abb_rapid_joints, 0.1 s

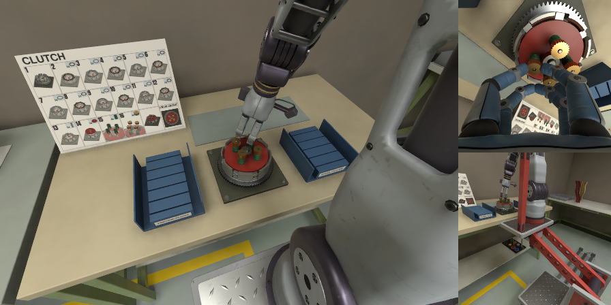R joints 10 7 136 21 32 -168, 663 -17 980, 14 17 -98, -78 63 0, 17, tips 19 -17 146, 18 16 146, -18 5 141, -18 -5 141. Torso joints 406. Base. Head -19 49. Camera 287 165 1374, 62 -21 -76, -32 -95 0
MoveAbsJ [9.9,7.2,136.0,21.1,32.4,-168.2], vmax, fine, tool0;
g_MoveTo 17.1;
Set_thumb [18.9,-16.7,146.1];
Set_index [18.4,16.4,146.1];
Set_middle [-18.4,5.0,141.2];
Set_ring [-18.4,-4.9,141.3];
Set_torso [406.3];
Set_base [0.0,0.0,0.0];
Set_head [-18.9,49.1];

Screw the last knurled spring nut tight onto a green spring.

MoveAbsJ [8.8,6.2,137.3,18.9,28.7,-150.4], vmax, fine, tool0;
g_MoveTo 2.1;
Set_thumb [18.8,9.4,132.6];
Set_index [18.4,-18.0,126.8];
Set_middle [-18.4,-16.0,129.2];
Set_ring [-18.4,16.1,129.3];
Set_base [0.0,-0.1,0.0];
